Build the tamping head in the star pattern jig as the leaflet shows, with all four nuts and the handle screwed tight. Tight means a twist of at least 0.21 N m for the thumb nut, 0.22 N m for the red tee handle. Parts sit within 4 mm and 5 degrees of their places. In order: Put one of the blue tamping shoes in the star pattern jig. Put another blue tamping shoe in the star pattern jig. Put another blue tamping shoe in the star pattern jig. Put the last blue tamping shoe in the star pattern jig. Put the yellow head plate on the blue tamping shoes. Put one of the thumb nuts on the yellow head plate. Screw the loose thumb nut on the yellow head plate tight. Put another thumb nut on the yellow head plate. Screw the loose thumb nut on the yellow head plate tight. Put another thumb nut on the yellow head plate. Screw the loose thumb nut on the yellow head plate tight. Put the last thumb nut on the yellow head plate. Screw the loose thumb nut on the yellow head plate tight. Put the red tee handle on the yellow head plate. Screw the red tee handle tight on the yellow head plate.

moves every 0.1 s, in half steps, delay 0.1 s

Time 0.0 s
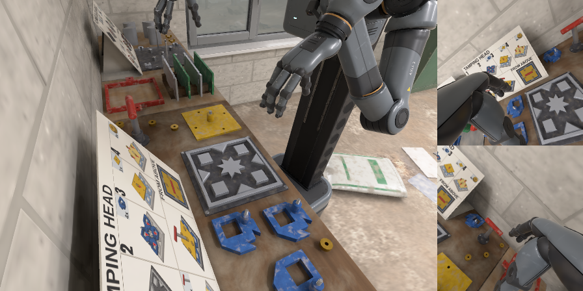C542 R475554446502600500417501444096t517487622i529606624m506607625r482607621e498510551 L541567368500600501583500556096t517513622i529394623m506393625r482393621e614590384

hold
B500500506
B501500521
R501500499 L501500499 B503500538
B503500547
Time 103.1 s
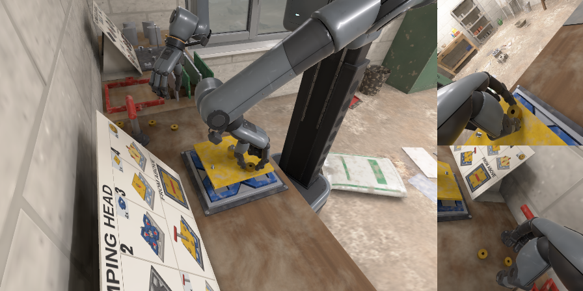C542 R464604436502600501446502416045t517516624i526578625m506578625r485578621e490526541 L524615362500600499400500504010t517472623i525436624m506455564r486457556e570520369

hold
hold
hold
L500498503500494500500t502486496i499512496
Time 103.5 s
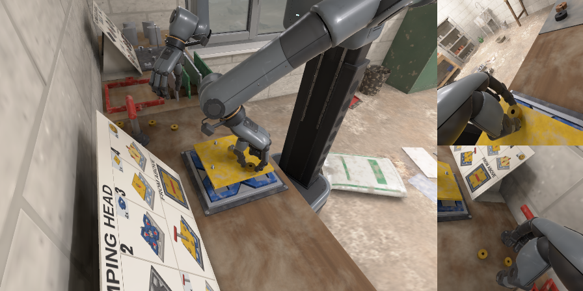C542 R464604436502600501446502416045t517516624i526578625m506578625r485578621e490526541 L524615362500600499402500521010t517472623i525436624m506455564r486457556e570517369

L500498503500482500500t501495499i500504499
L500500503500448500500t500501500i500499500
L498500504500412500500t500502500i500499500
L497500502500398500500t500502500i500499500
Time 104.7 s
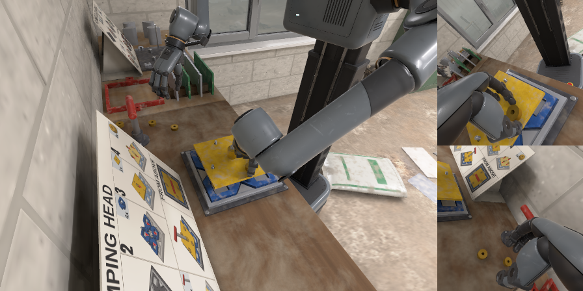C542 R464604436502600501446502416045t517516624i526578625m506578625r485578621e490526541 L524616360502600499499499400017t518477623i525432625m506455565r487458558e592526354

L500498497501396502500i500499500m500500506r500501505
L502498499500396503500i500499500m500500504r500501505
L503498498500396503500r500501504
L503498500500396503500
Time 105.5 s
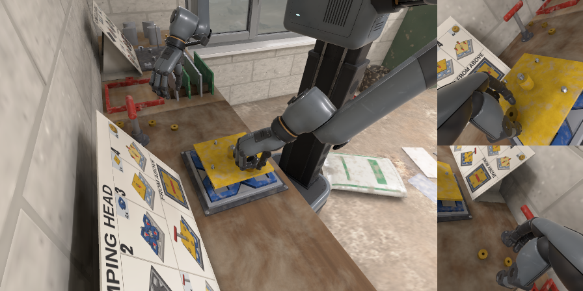C542 R464603436502600501446502416045t517516624i526578625m506578625r485578621e490526541 L525615362500600503599500512018t517478624i526430625m506456575r487460566e610506349

L508498497496396498500e474508505
L513502500495396497500e489550493
L511502501496396495500e473558498
L508502504498398497500e444540513
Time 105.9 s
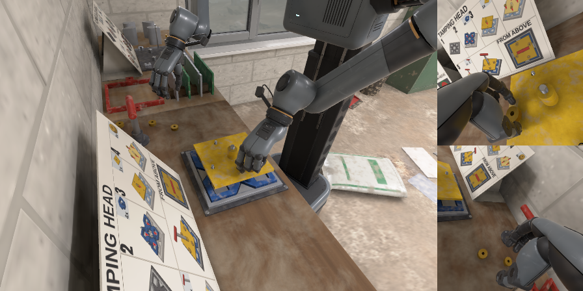C542 R464604436502600501446502416045t517516624i526578625m506578625r485578621e490526541 L525615362498600502568499573018t516478624i526430625m506456575r487460566e603506351

L502500506498396497500e432532523
L501498507498396497500
L502498509498404497500e444534526
L502498506498440497500
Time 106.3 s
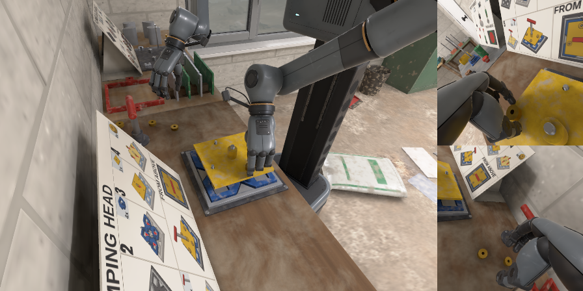C542 R464604436502600501446502416045t517516624i526578625m506578625r485578621e490526541 L525615362498600501486498599018t516477624i526430625m506456575r487460566e591515354

hold
hold
hold
L502498499500504500500t500497500i500502500
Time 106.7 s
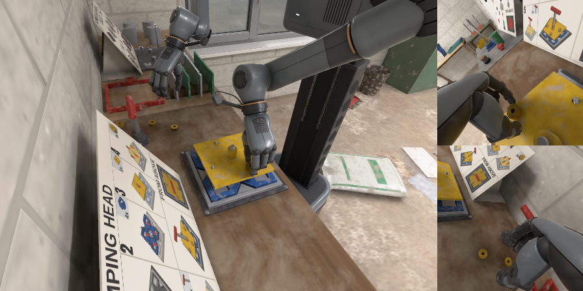C542 R464603436502600501446502416045t517516624i526578625m506578625r485578621e490526541 L525615363499600500469499595018t516477624i526430625m506456575r487460566e587517356

L502500499500510500500t500495500i499508500
L500500500500518500500i499509500
L500498500498532501500t500496500i500499500
L500500500500562500500t501500500i500503499
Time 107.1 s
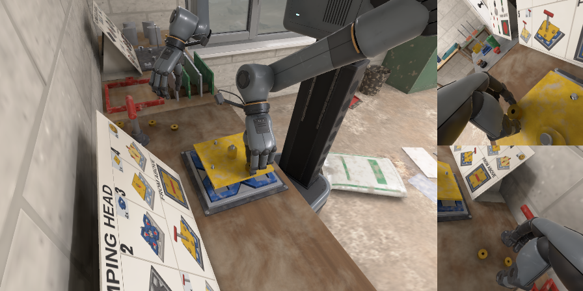C542 R464604436502600501446502416045t517516624i526578625m506578625r485578621e490526541 L525615362499600500476499597013t516474624i525433625m506456575r487460566e588516355

L499500498500588500500t501493498i499509497m500500499r500500499e549470479
L499500496501600502500t502487496i499516495m500500497r500500497e561464477
L499500498501602502500t501483495i498519494e576482473
L499498498501602502500m500500497r500500497
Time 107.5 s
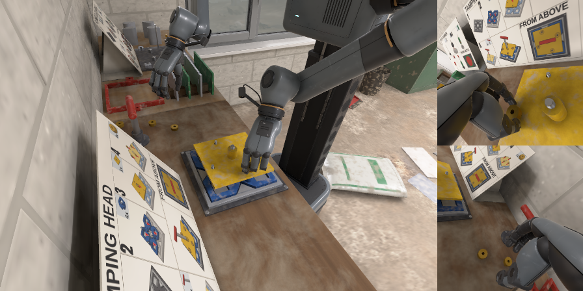C542 R464604436502600501446502416045t517516624i526578625m506578625r485578621e490526541 L525615362500600501535500594010t517472623i525435625m506456574r487459565e597511352

L500498500501604502500m500500497r500500497e583506480
L499498498500602500500m500500497
L499498498500602500500t504484495m500500497r500500497
L497498500501604502500m500500497r500500497
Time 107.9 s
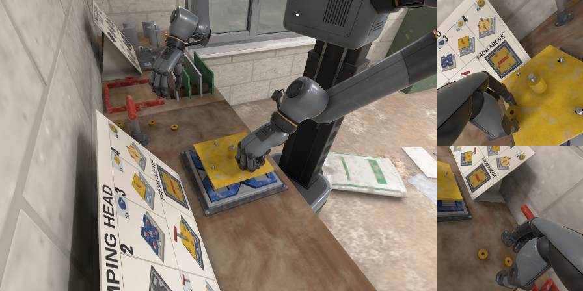C542 R464604436502600501446502416045t517516624i526578625m506578625r485578621e490526541 L526615361501600500594499533009t515472623i525436625m506456569r487459561e613510348

L497498500501604502500
L497498500503602500500t505483495m500500497r500499498
L497498502502602499500e452510507
L497498502502600499500
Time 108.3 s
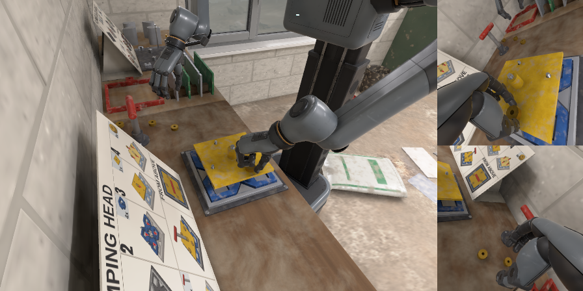C542 R464603436502600501446502416045t517516624i526578625m506578625r485578621e490526541 L525615360500600500590500456009t516472623i525437625m506456566r487459558e611509348

L497498502502602499500m500499498r500499499e439536513
L498500504500602500500
L498500504500602500500
L498500504500602497500
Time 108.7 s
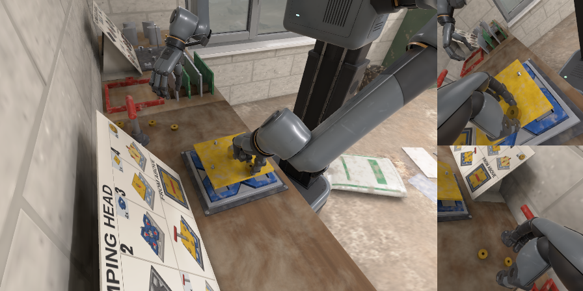C542 R464604436502600501446502416045t517516624i526578625m506578625r485578621e490526541 L525616360500600500533500406010t516472623i525437625m506455564r487458557e599515351

L499500506499602498500e424540540
L499500506499602498500
L499500506499602498500
L499500506499602498500e446524545
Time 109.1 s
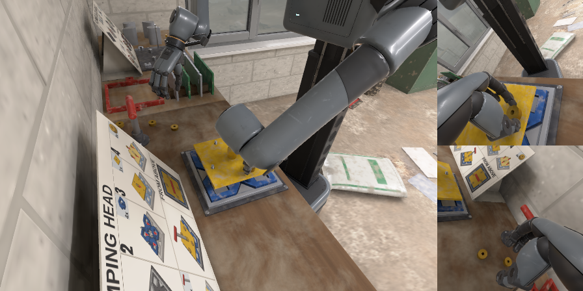C542 R464604436502600501446502416045t517516624i526578625m506578625r485578621e490526541 L524616360500600499466499406010t517472623i525437625m506455564r487458557e583523359

L501500504499602498500
L501500504500602500500
L502500506500602500500
L504500505499602498500
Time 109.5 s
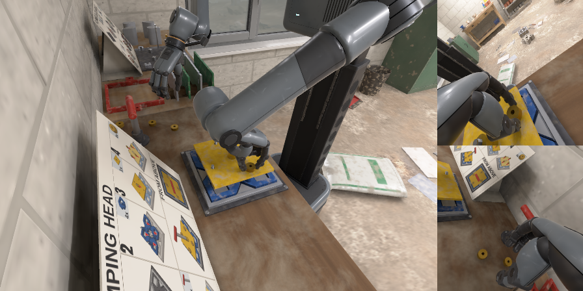C542 R464604436502600501446502416045t517516624i526578625m506578625r485578621e490526541 L524616361500600499410499457010t517472623i525437625m506455564r487458557e573524367

L502500503499596498500e486464511
L501498504500560500500
hold
hold
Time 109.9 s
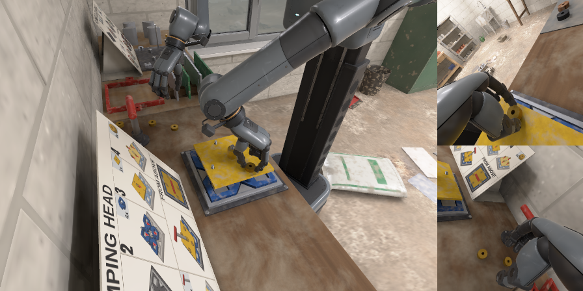C542 R464604436502600501446502416045t517516624i526578625m506578625r485578621e490526541 L524616362500600499402500520010t518473623i525437625m506455564r487458557e570517370

hold
L499500506500494500500t501487497i499512496
L499500506498482501500t500496499i499504499
L498500504500446503500t500501500i500499500
